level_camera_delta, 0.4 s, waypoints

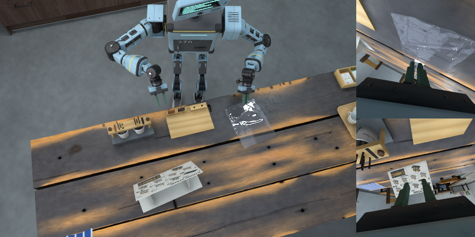R -101 1661 832, 21 72 -67, 95 0 30, 32. L 475 1870 944, -2 70 -71, 93 28 25, 9. Base. Camera 2741, 0 92 40, 100 0 0

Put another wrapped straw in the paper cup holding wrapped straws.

R642464538501459500500 L405468487457527490497
